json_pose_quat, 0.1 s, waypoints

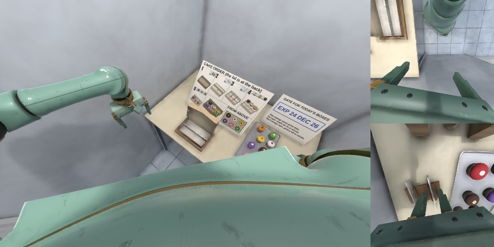R 86 -542 58, 6 -4 -100, 59 81 1, 28. L 412 140 246, -5 -2 -100, -42 91 0, 110. Base. Camera 85 -14 720, 47 -10 -87, -20 -98 0
{"right": {"position": [0.086, -0.542, 0.058], "rotation": [0.035, 0.312, 0.950, -0.008], "gripper": 0.028}, "left": {"position": [0.412, 0.140, 0.246], "rotation": [0.026, 0.215, -0.976, 0.005], "gripper": 0.110}, "base": [0.000, 0.000, 0.000]}

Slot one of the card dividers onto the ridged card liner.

{"right": {"position": [0.086, -0.544, 0.059], "rotation": [0.032, 0.308, 0.951, -0.011]}, "left": {"position": [0.412, 0.140, 0.247], "rotation": [0.025, 0.216, -0.976, 0.008]}, "base": [0.000, 0.000, 0.001]}
